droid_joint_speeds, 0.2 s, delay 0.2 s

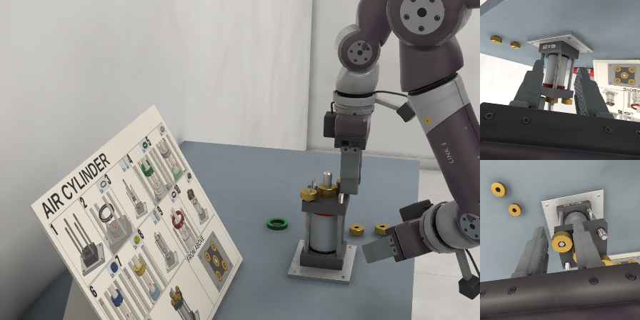R joints -21 41 32 80 0 27 12, 451 -40 142, -1 0 -100, -15 99 0, 35. L joints -3 49 63 97 -27 -80 -15, 367 73 88, 66 -48 -57, 59 81 0, 42. Torso joints 885. Base. Camera 173 1162 633, 34 -87 -35, -93 -37 1

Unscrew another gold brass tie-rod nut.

[0.05, -0.03, 0.02, 0.02, 0.01, -0.04, -2.24, 1.00, 0.01, 0.00, 0.00, 0.00, -0.01, 0.00, 0.00, 0.56, 0.000, 0.000, 0.000, 0.00]
